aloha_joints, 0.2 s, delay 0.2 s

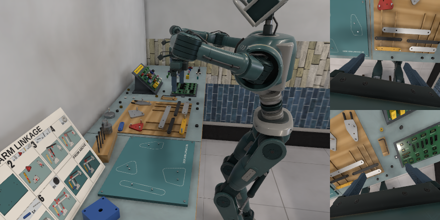R joints 88 43 -75 80 -94 103 -143, 537 -266 240, 0 0 -100, 0 -100 0, 110. L joints 115 38 -105 113 -71 83 -108, 397 128 253, 0 0 -100, 0 -100 0, 110. Torso joints 430. Base. Camera 60 1230 652, 31 -85 -42, -94 -34 -1
[2.012, 0.666, -1.834, 1.977, -1.248, 1.455, -1.893, 1.00, 1.531, 0.743, -1.302, 1.398, -1.643, 1.803, -2.499, 1.00, 0.430, 0.000, 0.000, 0.000]

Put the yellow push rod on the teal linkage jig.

[2.004, 0.664, -1.846, 1.985, -1.260, 1.439, -1.817, 0.64, 1.531, 0.743, -1.302, 1.398, -1.643, 1.803, -2.499, 1.00, 0.430, 0.001, 0.000, 0.000]
